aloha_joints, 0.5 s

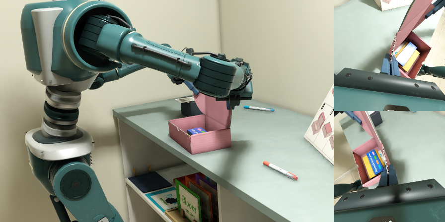R joints 61 52 -78 101 90 -38 -24, 505 -108 956, 30 67 -68, 89 -45 -4, 2. L joints 33 36 -28 90 79 -72 -44, 535 160 956, 26 -68 -68, -92 -39 4, 2. Torso joints 462. Base. Camera -320 -1356 1338, 42 87 -25, 89 -45 -8
[0.580, 0.630, -0.482, 1.578, 1.383, -1.254, -0.761, 0.02, 1.059, 0.902, -1.353, 1.771, 1.574, -0.669, -0.415, 0.02, 0.462, 0.000, 0.000, 0.000]

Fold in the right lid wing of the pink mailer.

[0.449, 0.661, -0.471, 1.818, 1.092, -1.111, -0.340, 0.00, 1.026, 0.904, -1.360, 1.918, 1.033, -0.665, 0.237, 0.00, 0.462, 0.000, 0.000, 0.000]
